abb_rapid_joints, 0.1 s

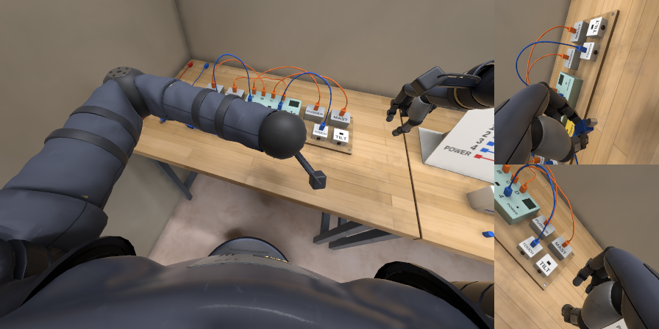R joints 86 81 -66 133 71 -85 49, 439 -321 993, 0 -8 -100, 100 0 0, 17, tips 15 24 124, 15 69 125, 7 43 74, -10 40 66, -21 39 60. L joints 85 9 -88 123 43 -101 57, 418 -51 909, 27 32 -91, -75 66 1, 3, tips 14 -34 124, 15 -61 125, 7 -45 63, -10 -43 56, -22 -42 51. Torso joints 602. Base. Camera 118 5 1297, 51 4 -86, 8 -100 0
T_ROB_R: MoveAbsJ [86.1,80.8,-66.4,132.7,71.4,-84.9,49.3], vmax, fine, tool0;
T_ROB_R: g_MoveTo 16.9;
T_ROB_R: Set_thumb [15.0,24.4,124.1];
T_ROB_R: Set_index [15.0,69.3,125.4];
T_ROB_R: Set_middle [6.6,43.2,74.1];
T_ROB_R: Set_ring [-9.7,40.1,66.0];
T_ROB_R: Set_little [-21.4,39.0,59.5];
T_ROB_L: MoveAbsJ [84.6,9.3,-87.6,122.6,43.0,-100.5,57.3], vmax, fine, tool0;
T_ROB_L: g_MoveTo 3.5;
T_ROB_L: Set_thumb [14.4,-34.5,124.0];
T_ROB_L: Set_index [15.5,-60.7,125.3];
T_ROB_L: Set_middle [6.9,-45.2,62.9];
T_ROB_L: Set_ring [-10.5,-43.2,56.1];
T_ROB_L: Set_little [-22.1,-42.1,51.0];
Set_torso [601.6];
Set_base [0.0,0.0,0.0];

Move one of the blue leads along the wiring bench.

T_ROB_R: MoveAbsJ [86.1,80.8,-66.4,132.7,71.5,-84.9,49.3], vmax, fine, tool0;
T_ROB_R: Set_thumb [14.4,24.0,124.2];
T_ROB_R: Set_index [14.8,69.0,125.3];
T_ROB_R: Set_middle [6.5,43.3,74.4];
T_ROB_R: Set_ring [-9.7,40.1,65.9];
T_ROB_R: Set_little [-20.7,39.1,58.9];
T_ROB_L: MoveAbsJ [81.6,2.6,-93.1,116.6,38.3,-99.5,61.4], vmax, fine, tool0;
T_ROB_L: g_MoveTo 0.0;
T_ROB_L: Set_thumb [15.5,-50.5,119.0];
T_ROB_L: Set_index [18.5,-43.8,119.2];
T_ROB_L: Set_middle [6.8,-45.3,63.3];
T_ROB_L: Set_ring [-10.5,-43.3,55.8];
T_ROB_L: Set_little [-21.7,-42.1,51.1];
